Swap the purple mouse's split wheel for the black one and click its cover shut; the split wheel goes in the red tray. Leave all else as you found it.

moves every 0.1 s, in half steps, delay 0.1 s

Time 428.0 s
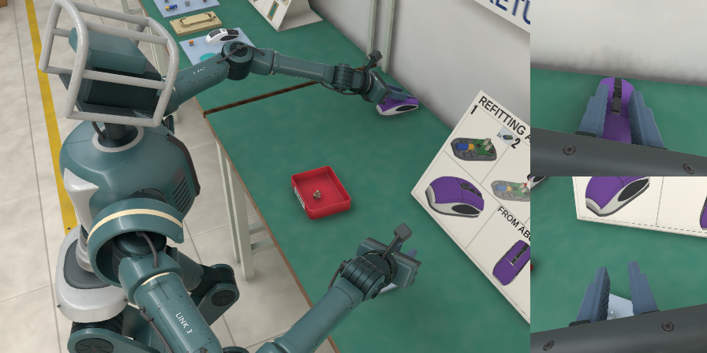C541 R559718433555549568578500437022e473691346 L588730593586546522524500403024e469685577

L473450508498500503540e472458526
L457448515499500506540
L441448527498500508540
L430448534497500510532
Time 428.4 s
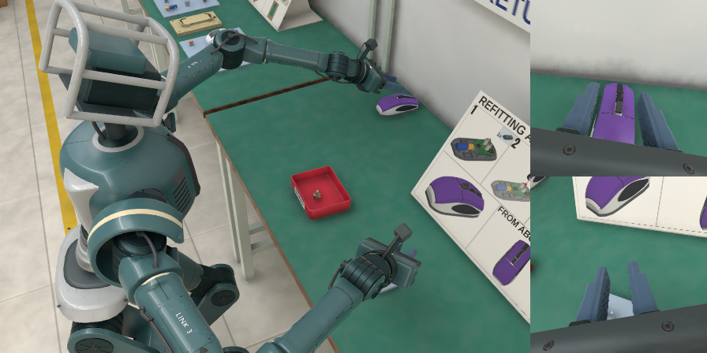C541 R559718433555549568578500437022e473691346 L583721594585548521524500403048e463678583

L427450537497502510500
L429452533497502510500
L440462529497500510500
L458472522498500508500
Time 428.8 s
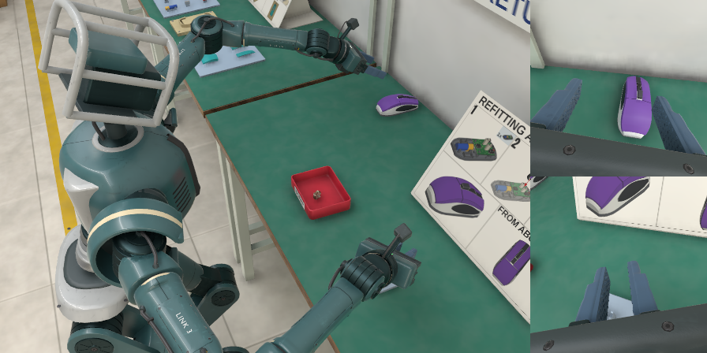C541 R559718433555549568578500437022e473691346 L568710601582554520524500403080e448672592

L477486512
hold
L500500500
hold
